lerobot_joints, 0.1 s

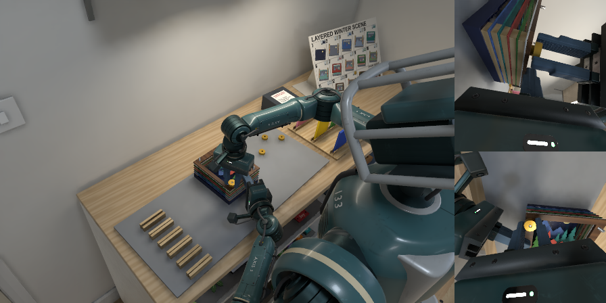R joints 82 18 -86 91 -97 92 147, 456 -24 901, 0 0 -100, 96 28 0, 23. L joints 18 18 -64 112 -44 -40 -25, 444 -74 895, 85 -52 -5, 4 -3 100, 0. Torso joints 363. Base. Camera 10 515 1694, 48 -55 -69, -73 -68 3
{"right_j1.pos": 82.5, "right_j2.pos": 18.0, "right_j3.pos": -85.6, "right_j4.pos": 91.2, "right_j5.pos": -97.0, "right_j6.pos": 92.0, "right_j7.pos": 146.7, "right_grip.pos": 21, "left_j1.pos": 17.8, "left_j2.pos": 17.7, "left_j3.pos": -63.7, "left_j4.pos": 112.3, "left_j5.pos": -44.4, "left_j6.pos": -40.4, "left_j7.pos": -24.7, "left_grip.pos": 0, "t1.pos": 363.0, "forward.pos": 0.0, "left.pos": 0.0, "turn_left.pos": 0.0}

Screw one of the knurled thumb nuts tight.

{"right_j1.pos": 82.5, "right_j2.pos": 18.0, "right_j3.pos": -85.6, "right_j4.pos": 91.1, "right_j5.pos": -96.9, "right_j6.pos": 92.1, "right_j7.pos": 146.8, "right_grip.pos": 18, "left_j1.pos": 18.0, "left_j2.pos": 17.8, "left_j3.pos": -64.0, "left_j4.pos": 111.9, "left_j5.pos": -43.4, "left_j6.pos": -40.9, "left_j7.pos": -25.2, "left_grip.pos": 0, "t1.pos": 362.7, "forward.pos": 0.0, "left.pos": 0.0, "turn_left.pos": 0.0}
